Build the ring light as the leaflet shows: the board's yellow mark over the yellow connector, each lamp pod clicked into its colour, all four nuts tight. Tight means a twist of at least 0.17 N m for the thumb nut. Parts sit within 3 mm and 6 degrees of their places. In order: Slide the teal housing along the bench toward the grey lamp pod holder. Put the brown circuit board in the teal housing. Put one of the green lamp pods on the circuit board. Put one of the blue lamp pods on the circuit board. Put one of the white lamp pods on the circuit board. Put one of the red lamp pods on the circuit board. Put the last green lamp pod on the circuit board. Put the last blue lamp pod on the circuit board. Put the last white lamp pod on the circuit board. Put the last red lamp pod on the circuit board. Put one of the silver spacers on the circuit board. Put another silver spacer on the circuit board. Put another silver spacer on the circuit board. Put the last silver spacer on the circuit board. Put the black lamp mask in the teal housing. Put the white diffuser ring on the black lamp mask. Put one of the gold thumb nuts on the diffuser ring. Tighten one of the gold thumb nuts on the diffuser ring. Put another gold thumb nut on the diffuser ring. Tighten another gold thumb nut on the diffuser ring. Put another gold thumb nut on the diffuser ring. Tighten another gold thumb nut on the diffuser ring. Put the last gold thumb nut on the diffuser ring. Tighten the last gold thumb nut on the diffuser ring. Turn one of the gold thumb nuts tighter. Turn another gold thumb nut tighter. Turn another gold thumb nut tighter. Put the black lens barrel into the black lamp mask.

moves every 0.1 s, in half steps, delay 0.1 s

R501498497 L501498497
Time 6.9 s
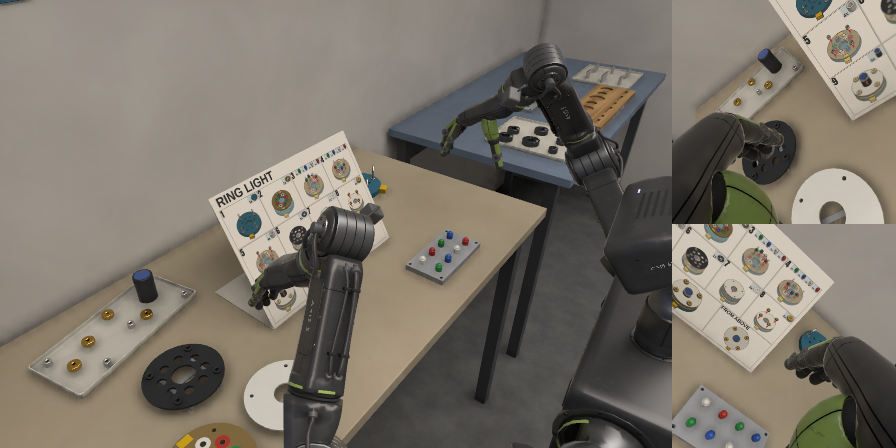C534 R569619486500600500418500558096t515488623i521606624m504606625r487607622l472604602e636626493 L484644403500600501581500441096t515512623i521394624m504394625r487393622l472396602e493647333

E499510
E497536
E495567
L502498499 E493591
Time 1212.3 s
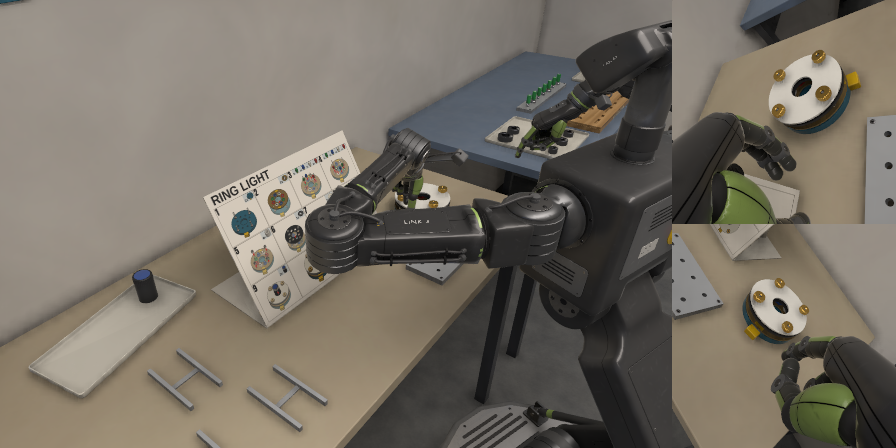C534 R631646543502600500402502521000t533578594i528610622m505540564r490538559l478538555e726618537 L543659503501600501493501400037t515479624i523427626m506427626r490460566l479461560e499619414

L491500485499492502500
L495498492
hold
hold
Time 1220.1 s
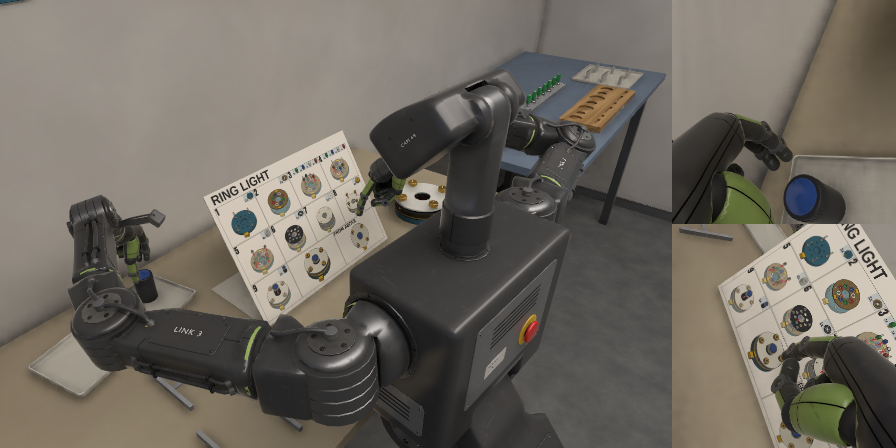C534 R527645480503600500400503500000t533578594i528610622m505540564r490538559l478538555e621617493 L393671467501600500513500401059t515491624i523416626m506416626r490460566l479461560e424625374

L499518499
L501516499
L501518499
L501516499
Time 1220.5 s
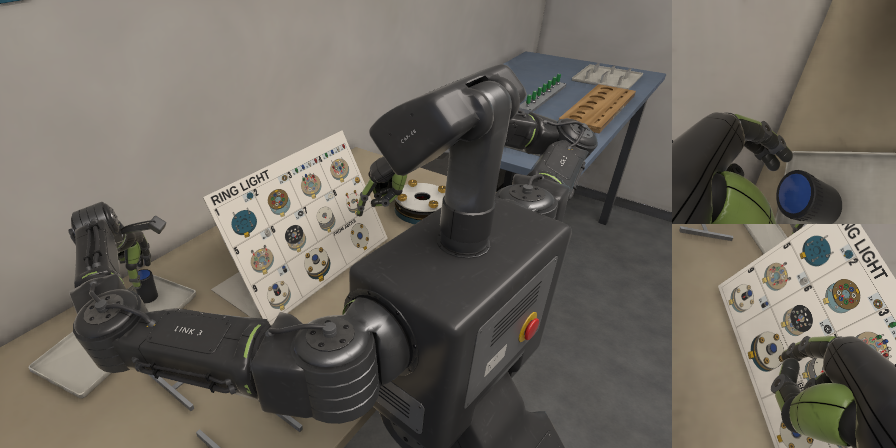C534 R527645480503600500400503500000t533578594i528610622m505540564r490538559l478538555e621617493 L393675467501600500513500401059t515491624i523416626m506416626r490460566l479461560e425627374

L501512499
hold
hold
hold
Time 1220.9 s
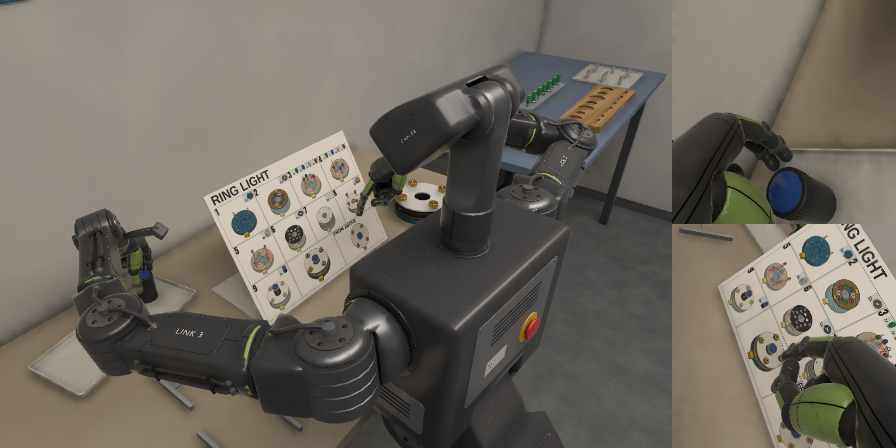C534 R527645480503600500400503500000t533578594i528610622m505540564r490538559l478538555e621617493 L393678467501600500513500401059t515491624i523416626m506416626r490460566l479461560e425629375

Lt500494500i500505500m500505500
hold
Lt500494500m500505500
Lt500496500i500505500m500505500
Lt500496500i500505500m500505500
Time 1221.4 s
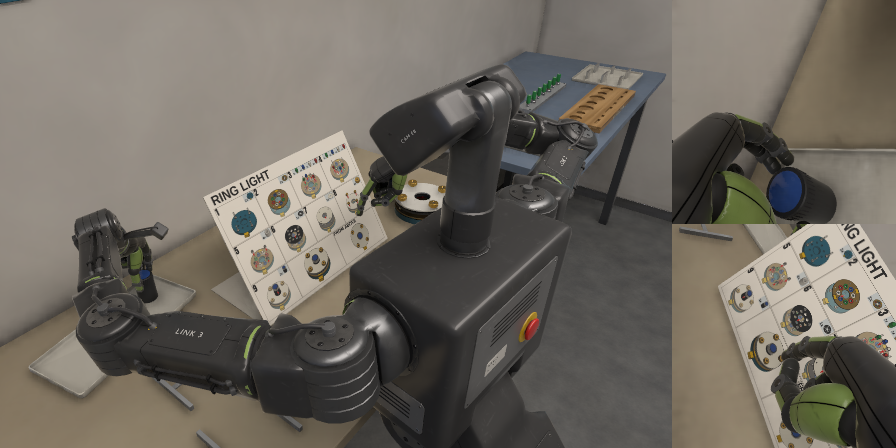C534 R527645480503600500400503500000t533578594i528610622m505540564r490538559l478538555e621617493 L393678467501600500513500401049t515485624i523421626m506421626r490460566l479461560e425629374

Lt500496500i500505500m500506500
Li500506500m500506500
Lt500496500i500506500m500506500
Lt500500501i500506500m500501500
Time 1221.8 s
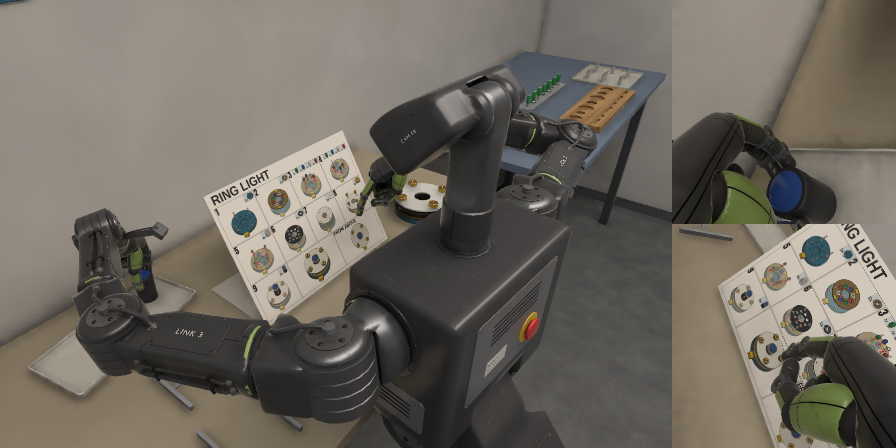C534 R527645480503600500400503500000t533578594i528610622m505540564r490538559l478538555e621617493 L393678467501600500513500401039t515481624i523427626m506428626r490460566l479461560e425629374

Lt500496499i500502499m500502499
Lt501489498i500503499m500504498r500500497l500500498
Lt501486497i499504498m500505498
Lt501488498i499506499r500500497l501500497
